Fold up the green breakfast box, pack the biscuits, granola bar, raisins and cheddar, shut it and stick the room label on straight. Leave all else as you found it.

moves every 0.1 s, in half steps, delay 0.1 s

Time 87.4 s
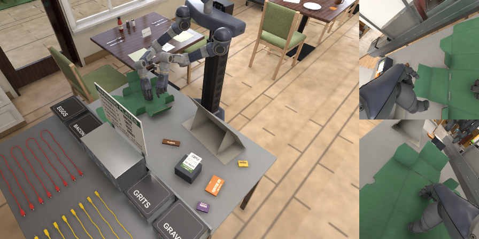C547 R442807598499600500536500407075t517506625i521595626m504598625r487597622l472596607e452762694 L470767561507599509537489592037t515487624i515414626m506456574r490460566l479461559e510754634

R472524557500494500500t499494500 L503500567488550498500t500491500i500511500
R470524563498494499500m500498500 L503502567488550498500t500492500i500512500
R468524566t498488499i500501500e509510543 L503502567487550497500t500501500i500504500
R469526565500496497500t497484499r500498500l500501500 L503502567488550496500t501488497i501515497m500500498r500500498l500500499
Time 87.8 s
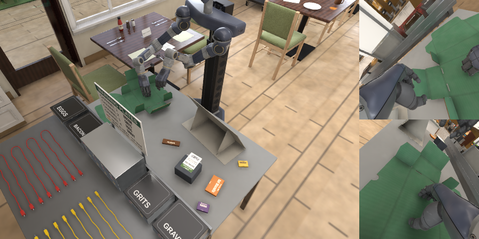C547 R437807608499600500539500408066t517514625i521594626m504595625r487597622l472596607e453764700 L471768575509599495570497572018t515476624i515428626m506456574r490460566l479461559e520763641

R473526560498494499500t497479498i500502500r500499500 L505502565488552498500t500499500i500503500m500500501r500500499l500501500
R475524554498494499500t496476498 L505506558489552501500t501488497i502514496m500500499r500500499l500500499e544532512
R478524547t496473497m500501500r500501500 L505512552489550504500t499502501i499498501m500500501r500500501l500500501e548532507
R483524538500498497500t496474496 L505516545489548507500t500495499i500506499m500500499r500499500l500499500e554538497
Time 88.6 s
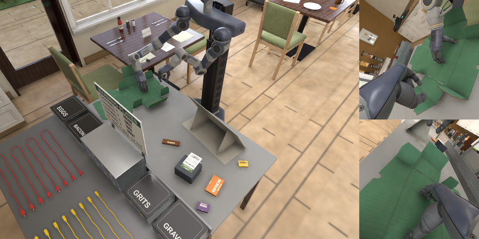C547 R430808622500600497544497410096t513485621i520600625m504605624r487597622l472597606e455765710 L472772596490596474599511502011t515472624i516435625m506456574r490460566l478461560e542779642

Rt501507502i501494501m500487503 L505522532488550511500
Rt502509502i501494500m500485502 L505522532488548511500
Rt502511502i500493500m500483502 L507520533490548510500
Rt502513502m500481502 L506518531491544508500
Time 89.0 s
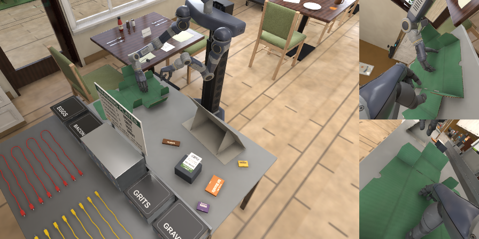C547 R430808622500600497544497410096t514487622i521597625m504605624r487597622l472597606e455765710 L473777603472592472592517465013t515473624i516434625m506456574r490460566l478461560e556785634

Rt502513502m500480502 L504516524491538508500
Rt502513502i500497501m501480502 L502514520492530507500
Rt502513502m501479501 L502510514495524506500
Rt502513502i500499501m501479501 L501506508
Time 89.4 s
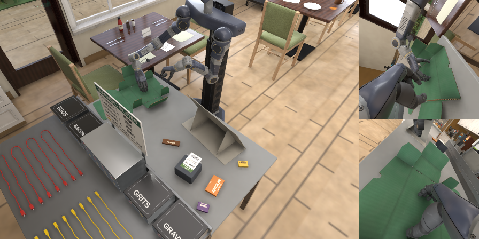C547 R430808622500600497544498410089t514493623i521593625m504601625r487597622l472597606e454765710 L473779609459588475578519441013t515473624i516434625m506456574r490460566l478461560e564788628

Rt502513502i500500501m501479501 L500502503500504500500
Rt502514501 L499500502
Rt502514502i500501500m500482501
R499524507i500502499m500483500 L501504496
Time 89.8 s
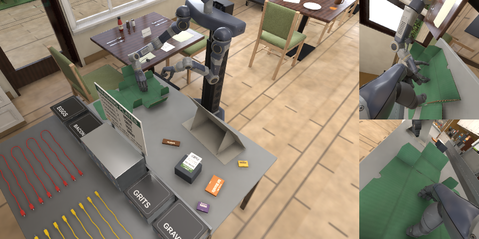C547 R430808622500600497544498410084t515495624i521593626m504595625r487597622l472597606e454765710 L473780609458587476576519437013t515473624i516434625m506456574r490460566l478461560e565788627

R499512504506504499500t502514502i500502499m500484500 L504520475499502502500
R500498497506506499500i500502499 L507538459498504503500
R510494477m500491500 L506558467496504505500
R523496462502502501500m500500501 L507568482495502506500
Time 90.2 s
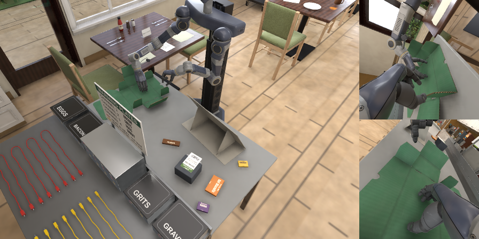C547 R430807621500600500542500409067t516506625i521595625m504581625r487597622l472597606e454764710 L474786604456587476574520436013t515473624i516434625m506456574r490460566l478461560e569789624

R523504467t500501500m500512500 L509560495495500506500
R515514481t499494499m500514499 L507544501498500506500e557490451
R507522495t499493499m500513499 L503524502e528494471
R502526501t499495499m500509499
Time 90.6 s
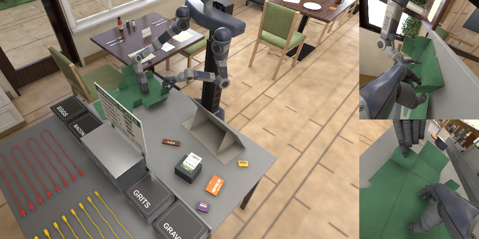C547 R434808615499600500541500409076t515501625i521595625m504591625r487597622l472597606e453764705 L475797602453584474573521435013t515473624i516434625m506456574r490460566l478461560e585788611

R500528503t499496500m500509501
Rt499496500m500509501
Rt499496500i499502500m500509501 L498502499
Rt499495499
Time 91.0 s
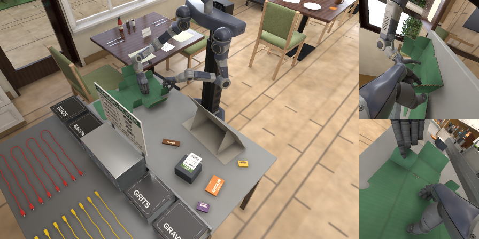C547 R434808614499600499541500409078t515500625i521595625m504592624r487597622l472597606e453764705 L475797602453584474573521435013t515473624i516434625m506456574r490460566l478461560e585788611

Rm499510501
Rm499511501
Rt499495499m499512501 L497500500
L496498502
Rt499494499m499513501
Rm499514501
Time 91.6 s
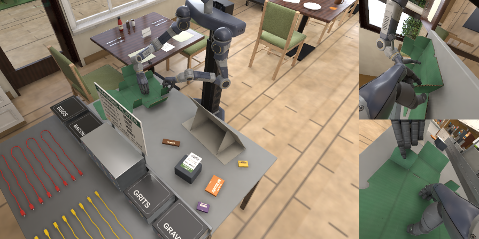C547 R434808614499600499541500409080t516499624i521596625m504593624r487597622l472597606e454764705 L475797602453584474573521435013t515473624i516434625m506456574r490460566l478461560e585788612

hold
Rm499514501
Rt498493500m499514501 Lt500495500i500505500
Rm499514501
R499528507t498493499m499513500 Lt500495500i500505500
Lt500496500i500505500
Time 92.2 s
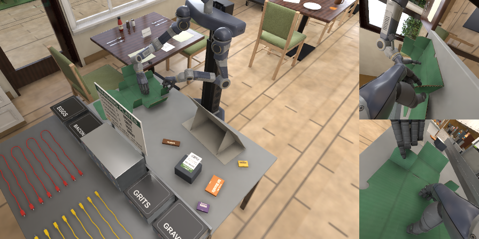C547 R434808614499600498541499409085t515498625i521596625m504599625r487597622l472597606e454765705 L475797603453584474573521435008t515470624i516437626m506456574r490460566l478461560e585788612

Rm499507501 Lt500496500i501505500
Rt500499499m499505501 Lt500496500i501506500
Rm499504501 Lt500496500i501506500
Rt500501500m499502501 Lt499496500i500506500
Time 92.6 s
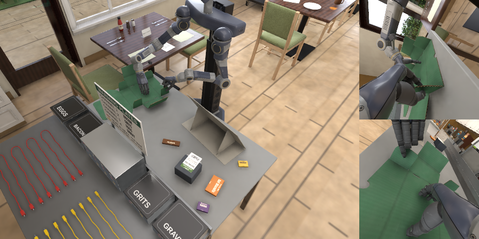C547 R434808614499600498541498409090t514494624i521596625m504602625r487597622l472597606e454765706 L475797603453584474573521435000t515465624i516443626m506456574r490460566l478461560e585788612

Lt499496500
Rt500502501m499500502 Lt500499499
Rt501503501m499499502 Lt502492497i502510496m500500499r500500499l501500499
Rt501504501m499498502 Lt502484494i503517493m500500497r500500497l501500497
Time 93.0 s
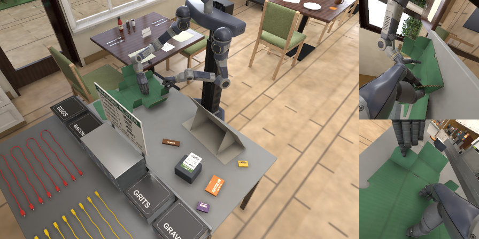C547 R434808614499600497541498409090t514494624i521596625m504601625r487597622l472597606e454765706 L475797603453584474573521435000t515463624i516447626m506456574r490460566l478461560e585788612

Rt501505501m499497502 Lt503479491i504520490
Rt501506501m499496502 Li504519491m500500497r500500497l501500497
Rm499495502 L497500500501500498500t503479492m500500497r500500497l501500497
Rt501507501m499494501 L494496501502500494500t503480492m500500497r500500497
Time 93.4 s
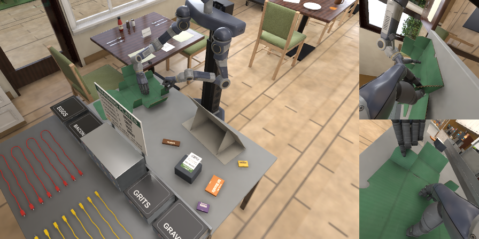C547 R434808614499600497541498409090t514494624i521596625m504601625r487597622l472597606e454765706 L475797602453584474573521435000t515461624i517449625m506456571r490460563l479461557e585788612

Rt501508501m499493501 L491492495507498488500m500500497r500500497l500500498
Rt502509501m500492501 L486490492513498480500
Rt502510501 L480490489520500472500m500500497r500499497l500500498
Rt502512501m500491502 L474488484523500465500e334468570
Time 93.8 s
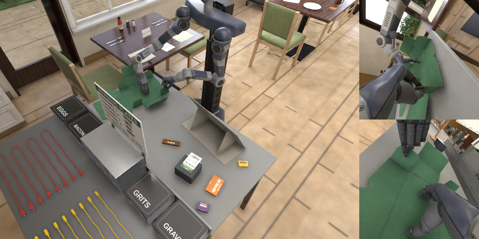C547 R434808614499600498541498409091t514493623i521596625m504601625r487597622l472597606e454765705 L473796602460589479575518436000t515461624i517449625m506456567r490460560l479461554e572789622

Rt502512502m500489502 L467488477528500458500m500500497l500499498
Rt502512502m500487502 L461488469530500452500
Rt502512502m500486502 L453492465530500452500m500499498r499499499l500499499
Rm500485502 L450498463521498468500
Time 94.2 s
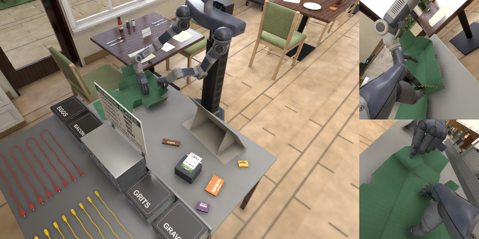C547 R433808614499600498541498409089t514495624i521596625m503602625r487597622l472597606e454765705 L468794599488599499578508438000t515461624i517449625m506456564r491459557l479460552e537779631

Rt503514502m501484502 L455506464508498486500
Rm501484501 L458518466498500499500r500498499l500499499
Rt502515502m501483501 L461524472495500506500
Rt502516502m501482501 L469528478491498511500
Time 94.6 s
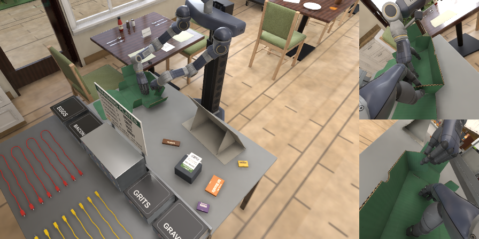C547 R434808614499600497541498409089t515494624i521596625m504601625r487597622l472597606e454765705 L460794593503600508579503439000t515461624i517449625m506455563r490458556l478459551e522770623

L478528483491498511500
Rt502517502m500481501 L486524489
L491520493
Rt502517501m500481500 L494514495
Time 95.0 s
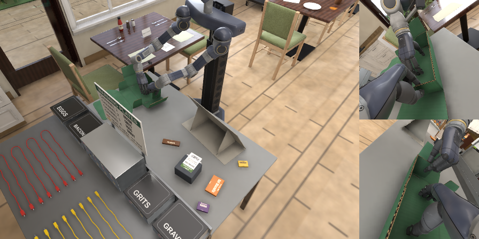C547 R434808614499600498541498409086t515496624i521596625m504598625r487597622l472597606e454765705 L454798589497600504579505439000t514461624i517450625m506455563r490457556l478458550e522770621

L498508496t503486495i502512495
Rm501483500 L500504497t501497499i501503499
L500500497t500501500i500499500
Rm501489501 L500498497499500502500t500502500i500498500
